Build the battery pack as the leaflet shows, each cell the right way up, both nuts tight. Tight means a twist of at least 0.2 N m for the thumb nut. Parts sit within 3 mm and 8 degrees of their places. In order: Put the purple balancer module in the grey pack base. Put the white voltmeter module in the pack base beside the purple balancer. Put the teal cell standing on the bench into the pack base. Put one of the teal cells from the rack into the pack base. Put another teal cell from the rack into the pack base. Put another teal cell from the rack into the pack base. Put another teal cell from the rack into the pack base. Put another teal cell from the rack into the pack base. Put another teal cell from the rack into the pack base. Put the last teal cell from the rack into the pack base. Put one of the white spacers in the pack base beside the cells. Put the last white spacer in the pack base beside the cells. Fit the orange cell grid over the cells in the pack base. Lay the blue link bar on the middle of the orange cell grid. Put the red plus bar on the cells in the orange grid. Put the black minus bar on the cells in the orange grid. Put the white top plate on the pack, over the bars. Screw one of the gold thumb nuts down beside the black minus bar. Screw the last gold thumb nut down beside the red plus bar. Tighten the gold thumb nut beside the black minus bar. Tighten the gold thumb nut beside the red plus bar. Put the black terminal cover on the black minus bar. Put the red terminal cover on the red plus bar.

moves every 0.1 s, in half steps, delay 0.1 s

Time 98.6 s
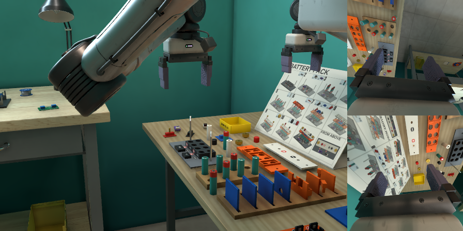C516 R594543522492600501404492472094e649526472 L506542462504600501405504470094e462526401

hold
R500496500 L500496500
R500484500e500484500 L500484500e500484500
R500468500e500466500 L500468500e500466500
R500454502e500456500 L500454502e500456500
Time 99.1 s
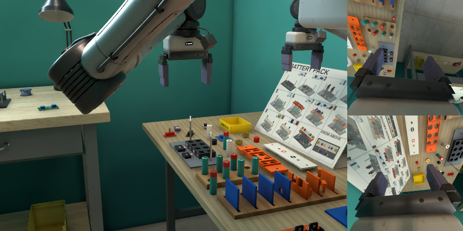C516 R594541522492600501404492472094e649525472 L506539462504600501405504470094e462525401

R500446500e498454502 L500446500e500454504
R500448500e498454502 L500448500e500454504
R500456500e500456500 L500456500e500456500
R500460500e500456500 L500460500e500458500
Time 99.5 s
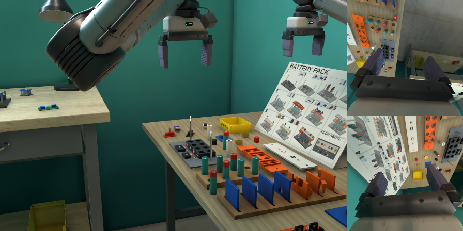C516 R594530522492600501404492472094e649515472 L506528462504600501405504470094e462515402

R500458500e500458500 L500458500e500458500
R500458500e500458500 L500458500e500458500
R500458500e500458500 L500458500e500458500
R500466500e502460498 L500466500e500460496
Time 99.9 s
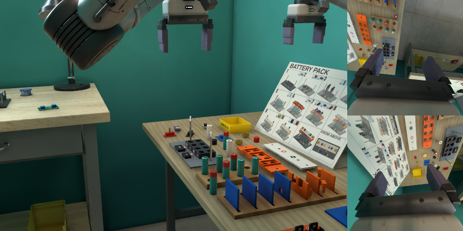C516 R594521522492600501404492472094e649506472 L506519462504600501405504470094e462506402

R500478500e502470496 L500478500e500468494
hold
hold
hold
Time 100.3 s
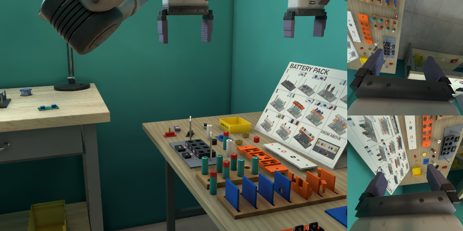C516 R594517522492600501404492472094e649500472 L506516462504600501405504470094e462500401

hold
hold
B501500502
B504500508
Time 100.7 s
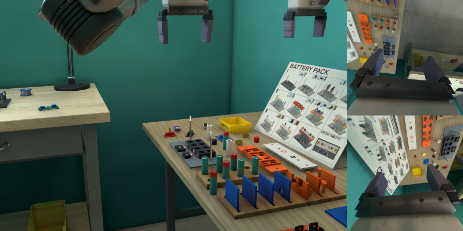C516 R594517522492600501404492472094e649500472 L506516462504600501405504469094e462500401

B508500517
B514500527
B519499536
B524499545
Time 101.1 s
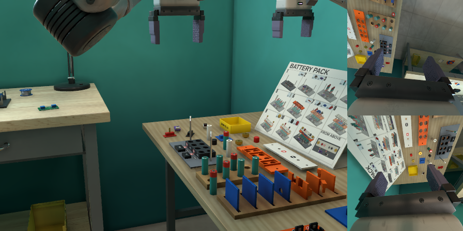C516 R584517527492600501406492467094e644500478 L499516461504600501407504464094e460500398

B528498552
B532496560
B536494566
B539492572
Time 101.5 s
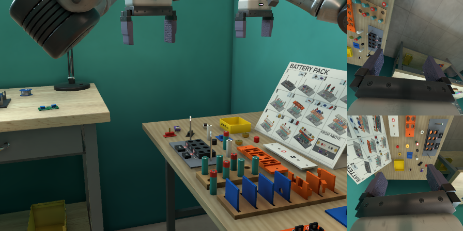C516 R556517537492600499413493452094e624500497 L483516458504600502414504449094e455500390

B542490576
B543487579
B544483581
B543480583
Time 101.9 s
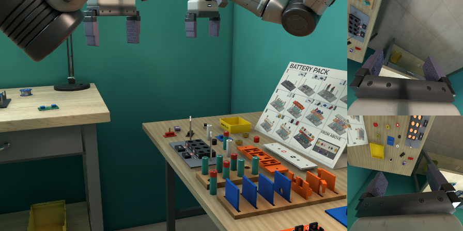C516 R517517545492600497426492433094e593500521 L464515452503600503428504431094e451500380

B542478583
B540476582
B537474579
B533474575
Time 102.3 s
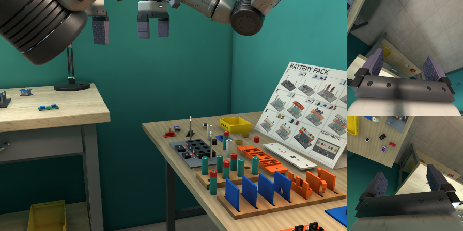C516 R479517547493600496444492417094e558500541 L450515443502600503447504415094e455500370

B529474570
B525475565
B521477559
B517479550
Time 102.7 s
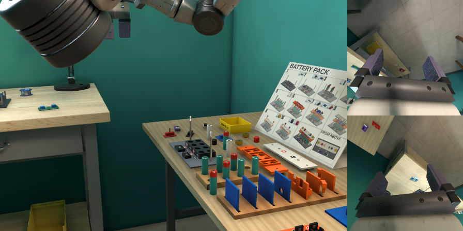C516 R451517541494600494463493408094e528500553 L444516435502600504465504406094e464500363

B513482542
B510486534
B507490525
B504494515
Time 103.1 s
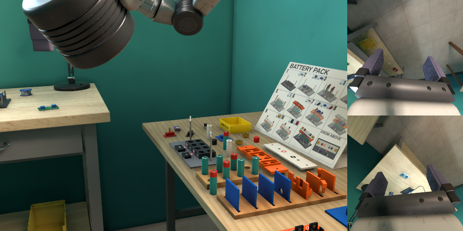C516 R437517536495600494474493404094e511500556 L443516429501600504476504403094e472500360

hold
hold
B500500500
E491500
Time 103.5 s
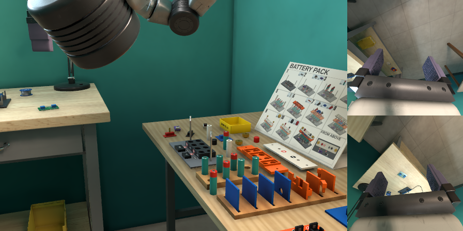C516 R436517535495600494475492403094e507500557 L443516428501600504478504403094e473500360

E467499
E434497
E401496
E377495
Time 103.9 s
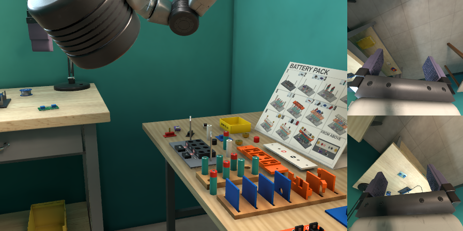C516 R436517535495600493475492403094e507500557 L443516428501600504478504402094e474500360

E368495
E375495
E398496
E432498
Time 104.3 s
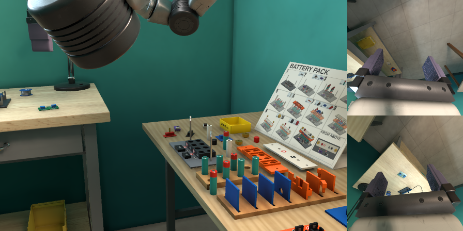C516 R436517535495600494475492403094e507500557 L443516428501600504478504402094e474500360

hold
hold
hold
hold
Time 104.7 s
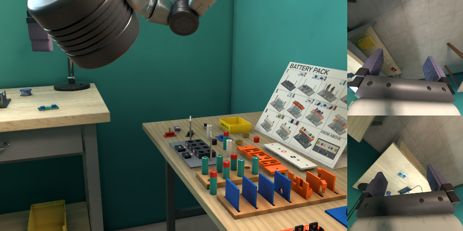C516 R435517535495600494475492403094e507500557 L443516428501600504478504402094e474500360

hold
hold
R507508505500494500460
R516518513500488500460e519498526
R530532522500478500460e537490550
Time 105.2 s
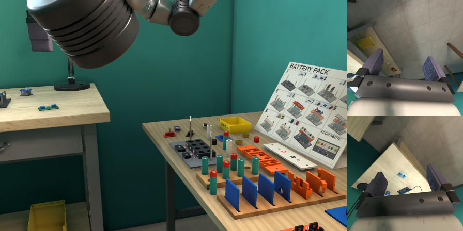C516 R437518536495600493478492403094e508500557 L443516428501600504478504402094e474500360

R542544533500466500460e552482567
R553560541500456500460e565478576
R560570546500452500465e570484569
R564574549500450500500
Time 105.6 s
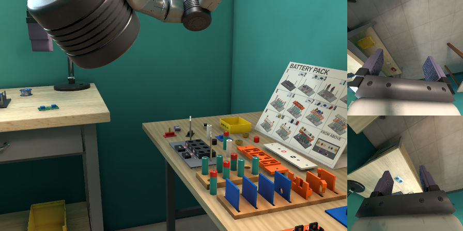C516 R447529544497600493505493400058e518497570 L443516428501600504478504402094e474500360

R562572547498448500500
R562570549498448500500
R561568551500450500500
R563570551500448500500e564498525
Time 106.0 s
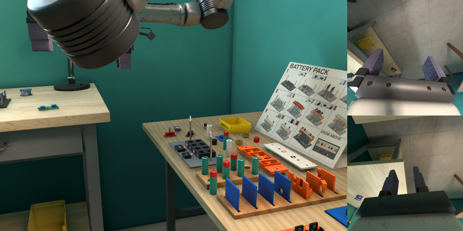C516 R462544556500600491541492409037e533496580 L443516428501600504478504402094e474500360

R564570549500448500500e561498520
R562570549500448500500
R560568548500450500500
R562568549500450500500
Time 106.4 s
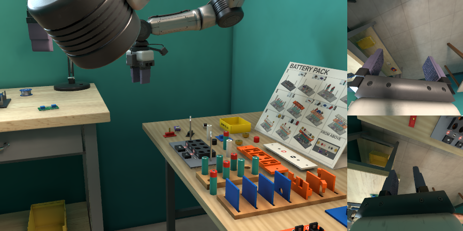C516 R475559569503600492572492432037e546495585 L443516428501600504478504402094e474500360

R564568549500448500500
R564568549500448500500
R562568549502448500500
R560570548502450500500
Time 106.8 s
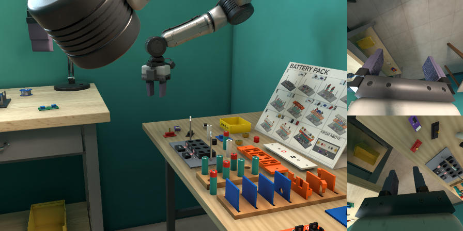C516 R488574581506600494593492463037e555493588 L443516428501600504478504402094e474500360

R558572548500450500500
R557574544500452500500
R552574537500458500500
R536566525500470500500
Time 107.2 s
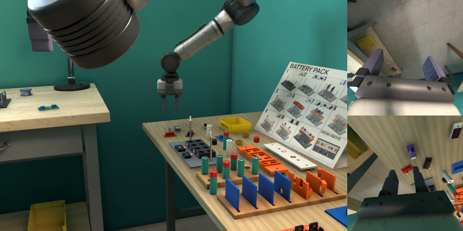C516 R500590593508600497600492498037e560493588 L443516428501600504478504402094e474500360

R521556516500482502500
R509540506
R506524503
R500514502
